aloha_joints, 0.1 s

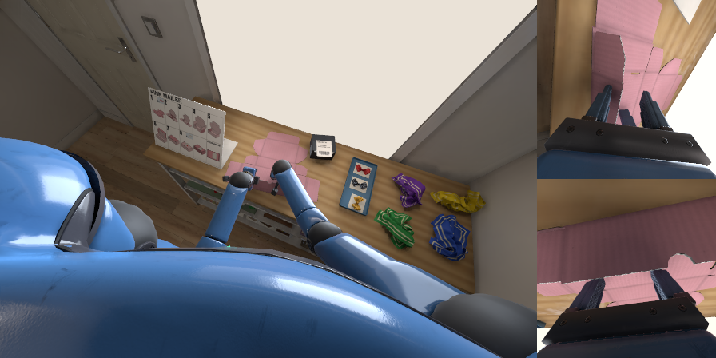R joints -34 24 54 -12 -63 37, 553 59 18, 33 0 -94, -1 100 0, 80. L joints -4 -8 100 -3 -57 -85, 505 194 66, 57 0 -82, 82 0 57, 50. Torso joints 816. Camera 86 15 883, 46 11 -88, 24 -97 0
[-0.071, -0.145, 1.745, -0.051, -0.999, -1.479, 0.54, -0.596, 0.427, 0.949, -0.203, -1.106, 0.652, 0.85, 0.816]

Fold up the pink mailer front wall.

[-0.065, -0.112, 1.689, -0.047, -0.974, -1.483, 0.53, -0.593, 0.445, 0.882, -0.204, -1.058, 0.656, 0.85, 0.816]
